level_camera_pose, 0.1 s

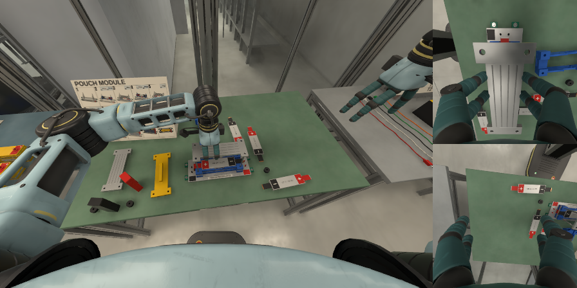R 439 281 322, 0 100 0, -97 0 -25, 112, tips 19 -66 131, 19 66 131, -19 66 131, -19 -66 131. L -23 459 299, 1 100 0, -13 0 99, 50, tips 19 33 131, 19 -34 131, -19 -34 131, -19 33 131. Base. Head 0 54. Camera 620, 0 82 58, 100 0 0
R610570330500600500403500475112t500500500i500500500m500500500r500500500 L494615325501600500487500599050t500500500i500500500m500500500r500500500 B500500500 E500500

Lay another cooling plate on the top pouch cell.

L494616325503600501487500599035t500487497i500520495m500520495r500480495
